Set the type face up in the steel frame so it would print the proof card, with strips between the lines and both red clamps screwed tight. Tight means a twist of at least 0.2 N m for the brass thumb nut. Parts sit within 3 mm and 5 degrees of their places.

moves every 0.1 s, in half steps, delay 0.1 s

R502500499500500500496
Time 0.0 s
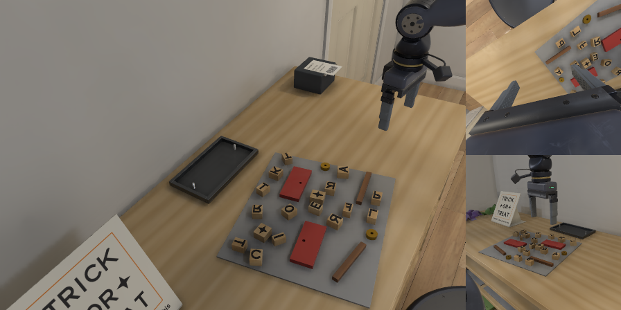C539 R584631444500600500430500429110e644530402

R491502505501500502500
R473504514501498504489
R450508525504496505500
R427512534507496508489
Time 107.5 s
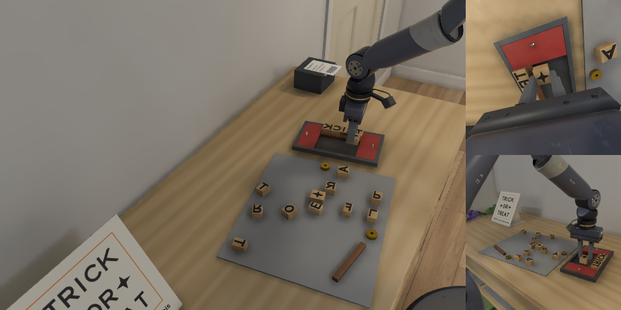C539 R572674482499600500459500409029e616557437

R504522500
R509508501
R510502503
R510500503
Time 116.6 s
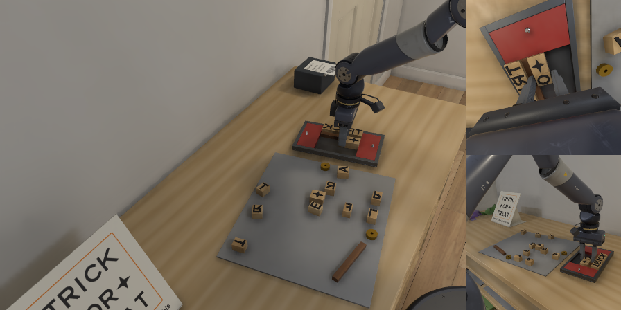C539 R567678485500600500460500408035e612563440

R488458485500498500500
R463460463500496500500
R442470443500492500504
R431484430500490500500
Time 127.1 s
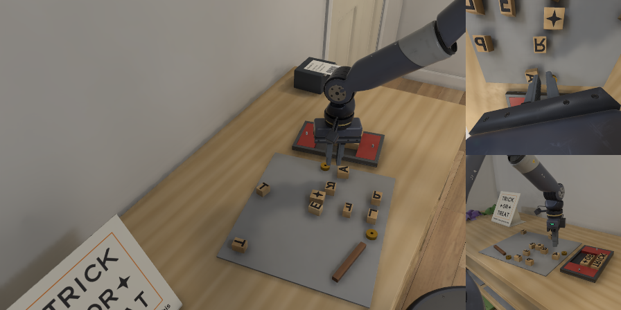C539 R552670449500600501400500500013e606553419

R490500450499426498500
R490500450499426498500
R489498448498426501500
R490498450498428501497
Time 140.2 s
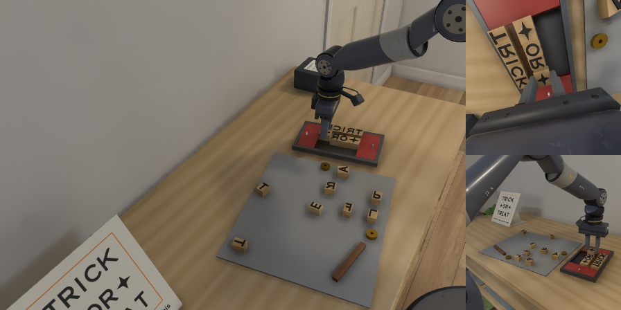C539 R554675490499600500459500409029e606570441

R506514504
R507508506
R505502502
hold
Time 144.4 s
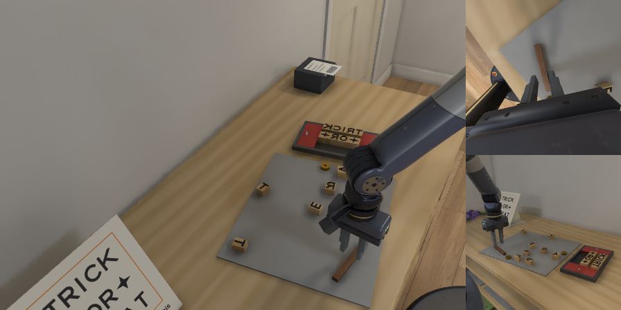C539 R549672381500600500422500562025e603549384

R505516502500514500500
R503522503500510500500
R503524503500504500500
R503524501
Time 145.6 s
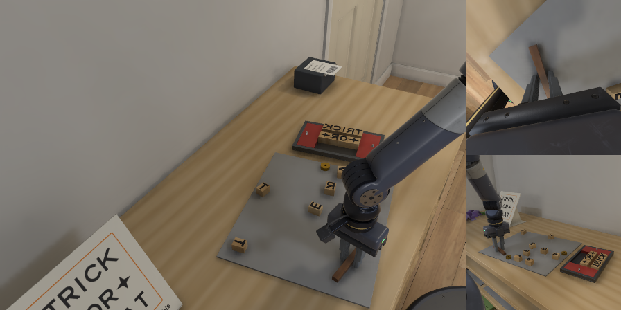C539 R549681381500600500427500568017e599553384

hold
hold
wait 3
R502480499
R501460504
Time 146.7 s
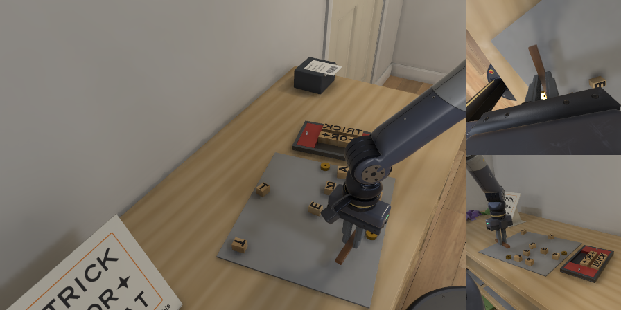C539 R550670391499600500415499553013e606547390

R512500602503444501500
R513498604503442503500
R513498604503442503500
R514498601505442502500
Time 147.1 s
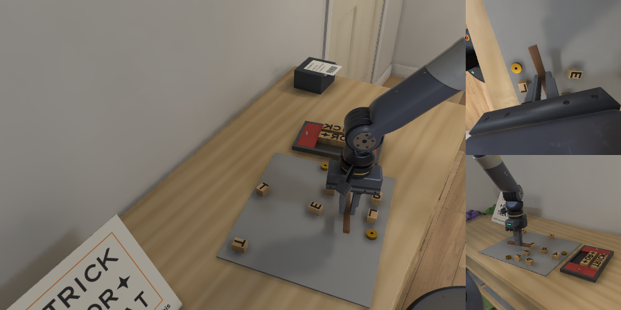C539 R553670414497600501401497512013e608546401

R514498600505442502500
R512498600505442502500
R512498600505444502500
R514500601504442500500
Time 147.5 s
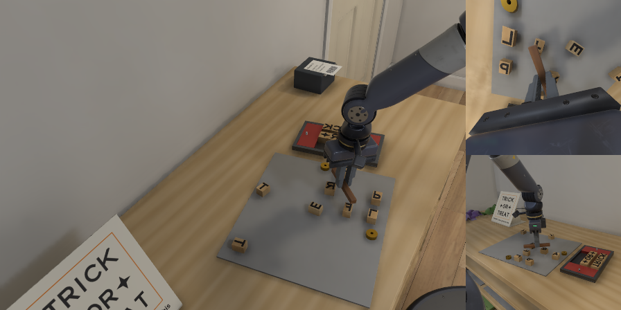C539 R555670436494600502405495469013e610548412

R514498601506442500500
R514498601507442502500
R512498602507442502500
R512498600507444502500
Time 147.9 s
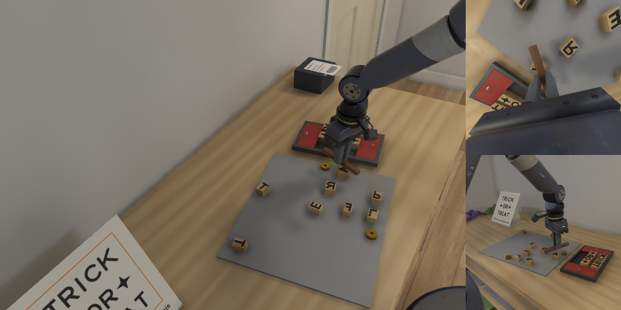C539 R557670455493600503424496435013e611550420

R512500596506446500500
R512502583506452500500
R510508560504464500500
R507514536503478501500
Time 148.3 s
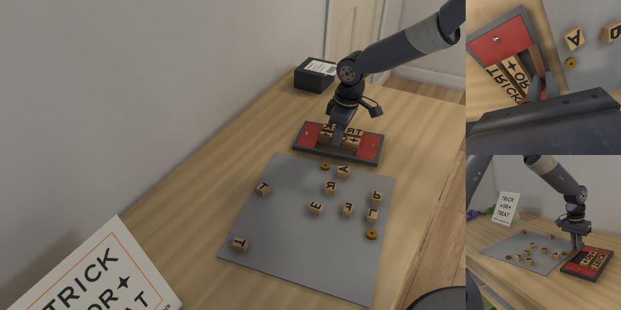C539 R559670475491600504454499411013e612555431

R504512516
R501504504
hold
hold
hold
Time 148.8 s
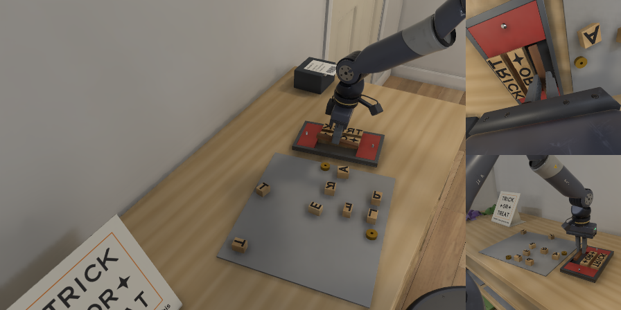C539 R560673478491599504459500409013e612558434

R498510501
R496520501
R498522501
R502516499
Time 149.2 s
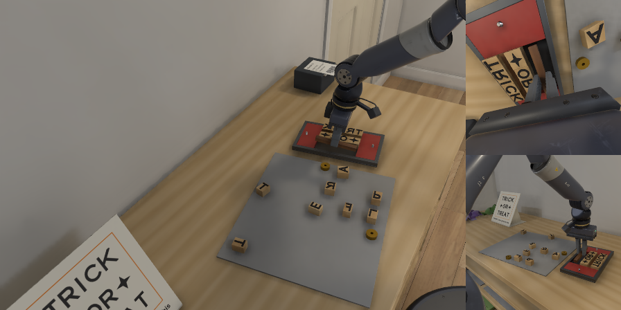C539 R559676479491599504459500409013e610560435

R504510499
R506504498
R507500497
R507498497
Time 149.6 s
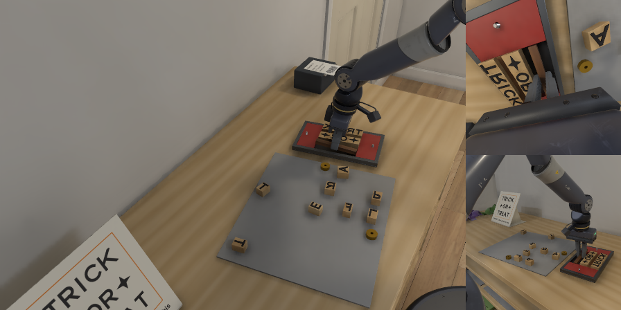C539 R560678478491599504459500409013e610560436

R506502498497500493500
R506506498494500485500
R504508499494500485500
R504508499497500491500
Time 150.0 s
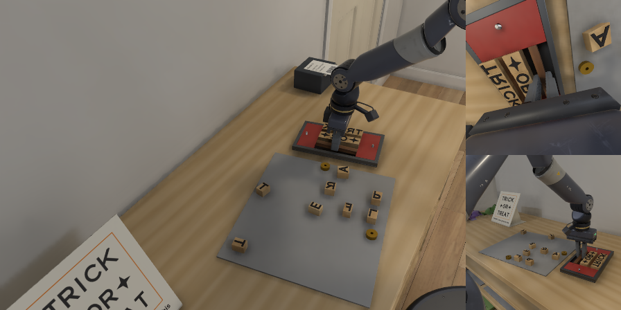C539 R560679478498600501459500409013e608563437

R502506499
R501504497497500499500
hold
R502500499500500500500
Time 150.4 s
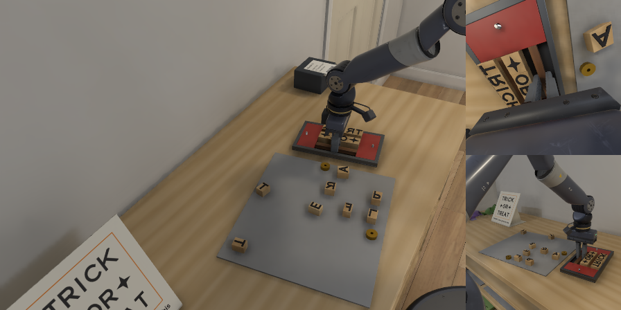C539 R560680478500600500459500409013e607565437

hold
hold
R502498499500500500515
R502498499500500500506
hold
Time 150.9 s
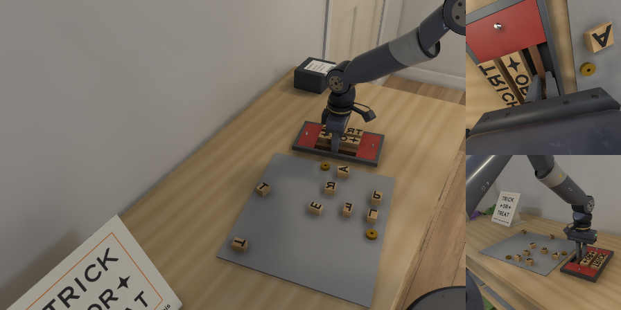C539 R560680478500600500459500409019e607565437

hold
R502492499
R502482499
R500478496500500500505
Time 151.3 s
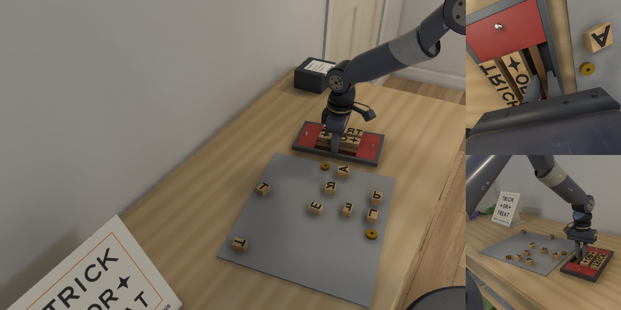C539 R560679478500600500459500409019e608564437

R497486486
R492494473500500500509
R488498462
R486500463500500500504
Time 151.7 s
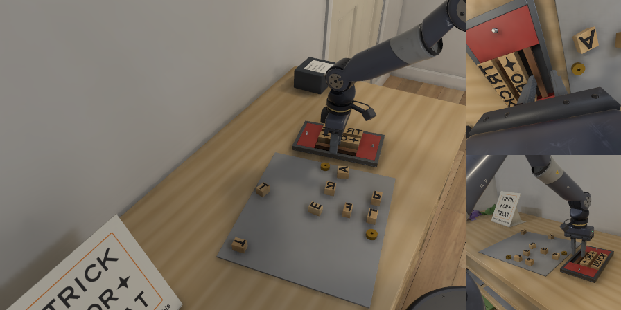C539 R558677473500600500459500409033e607562433

R490502474
R497508486
R500516494
R503516503
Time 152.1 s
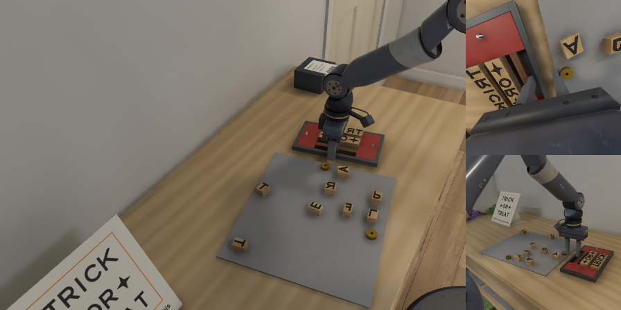C539 R556679469500600500459500409036e605562432

R506506511
R510500515
R511498517
R507498514
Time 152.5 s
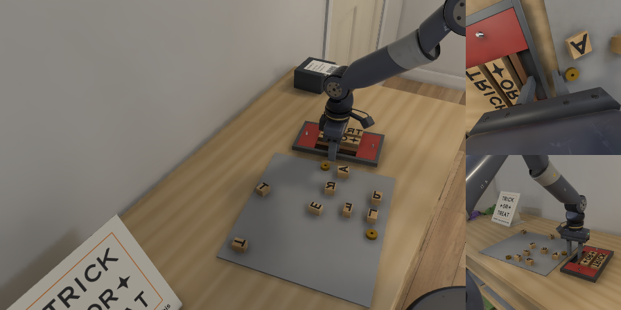C539 R557680472500600500459500409036e606563434

R505498509
R504500505
hold
hold
R501496497
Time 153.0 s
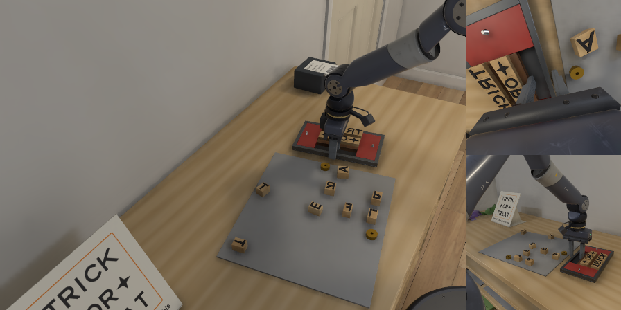C539 R558680473500600500459500409036e606564435

R500490494
R500476494
R498462494
R479454484500504500500
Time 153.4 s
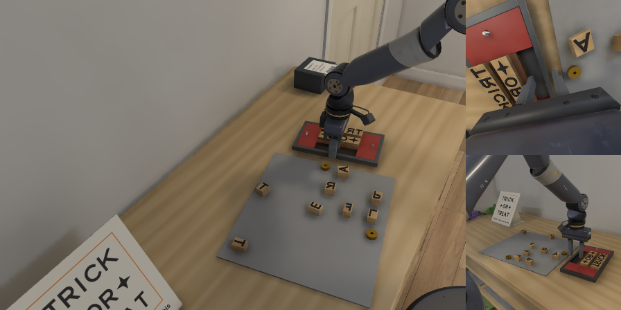C539 R557677473500600500459500409036e607561433

R459456470500510500500
R437470457500514500500
R424490450500516500505
R419500449500516500500
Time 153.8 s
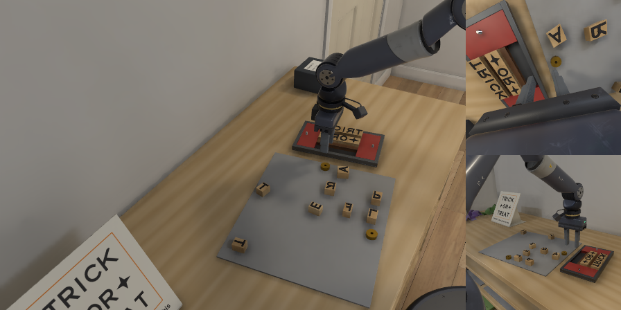C539 R549669467500600500453500411036e605560428

R419498449500518500500
R420498446498518501497
R420498446499518503500
R418498447501518502500
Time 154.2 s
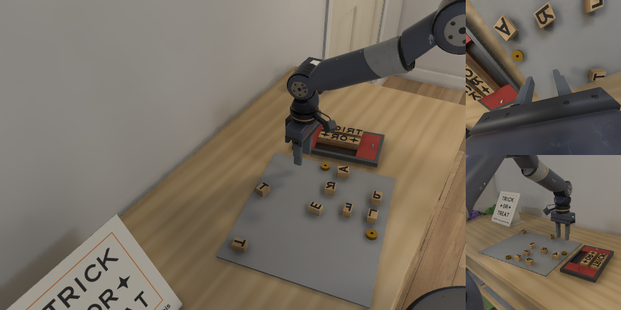C539 R530670455501600500442500418039e595567423

R418498447500516500500
R424502450500516500500
R435504456501514502500
R452508469501510502505
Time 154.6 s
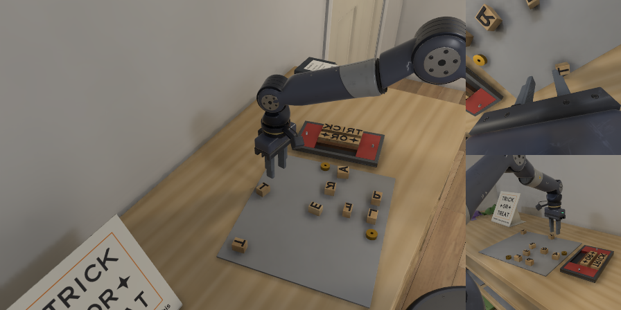C539 R510670442501600500431501428038e583582415

R475512484499506503500
R489510493
R497504497500500500497
R502500499500500500500
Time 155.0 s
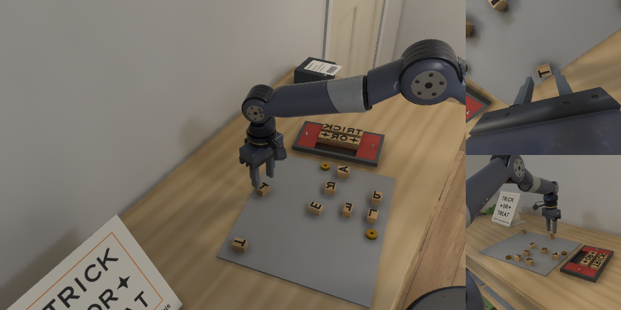C539 R505672439500600500428500431043e581586415

hold
R503498501501500502507
hold
R504498499
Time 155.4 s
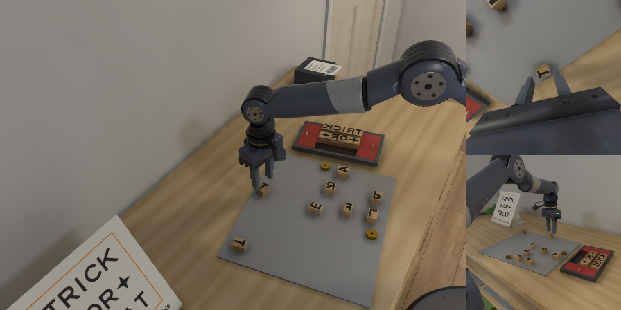C539 R505673439500600500428500431040e581587415

hold
hold
hold
R500508500
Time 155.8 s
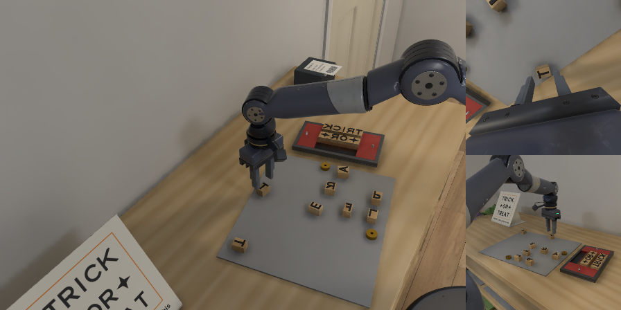C539 R505673439500600500428500431040e581586414

R500518500
R502522499
R504520500500498500500
R504512500
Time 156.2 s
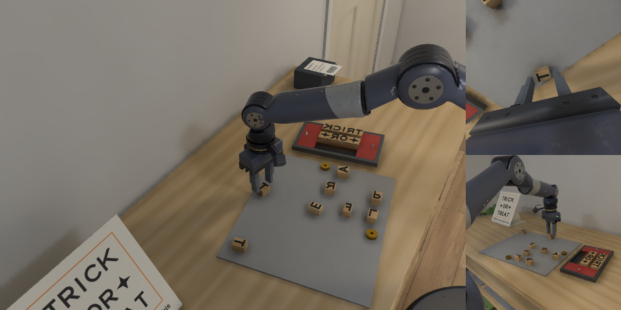C539 R505677439500600500428500430040e580589415

R502506499
R502500499
hold
R503498501500500500480
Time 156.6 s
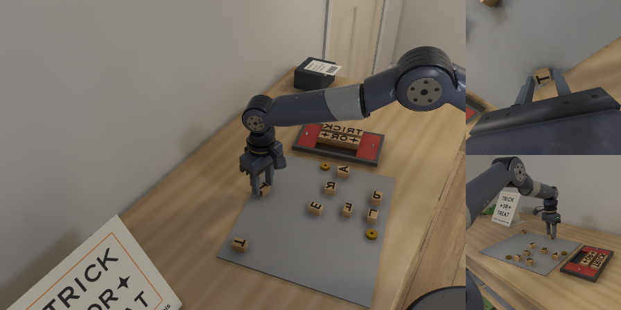C539 R505678439500600500429500430040e580589415

hold
hold
hold
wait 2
R504478499
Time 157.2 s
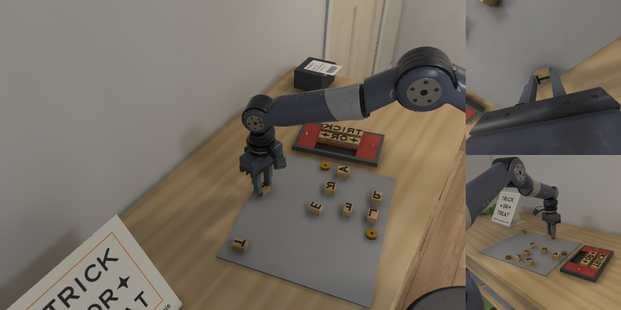C539 R505678439500600500429500430029e580590415

R506460500
R522448509498498501500
R543452523496494501500
R566468535494488502500
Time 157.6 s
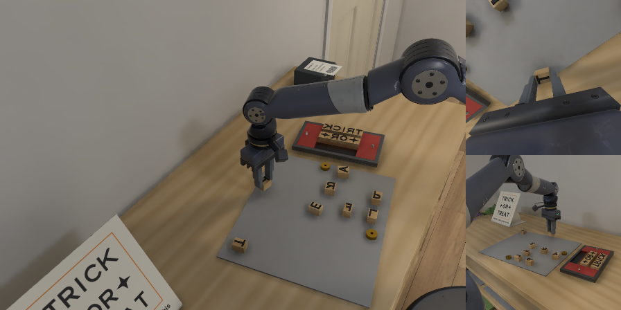C539 R506672440500600500429500430029e582584415

R584488541493486503500
R589496544493486505500
R590498546493486505500
R589500544493486503500
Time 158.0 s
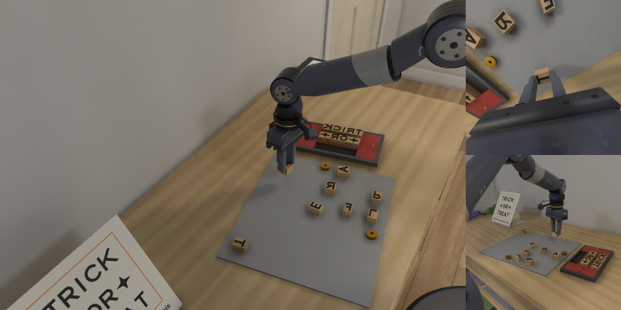C539 R525668449497600494437494422029e595567422

R591498545493484503500
R591498543493484505500
R593498542493486505500
R591498543493486505500
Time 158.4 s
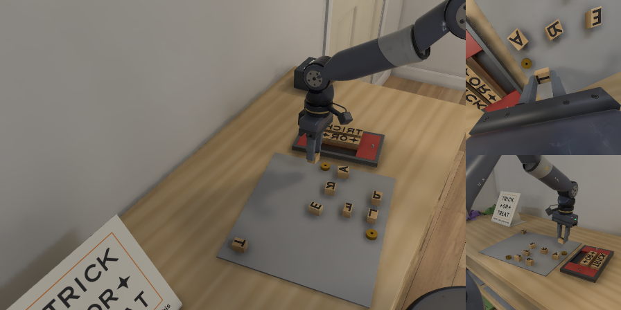C539 R542668458495599489446488417029e603561427

R589498544493486505500
R584500541495486504500
R575502536495488504500
R555508527497492503500
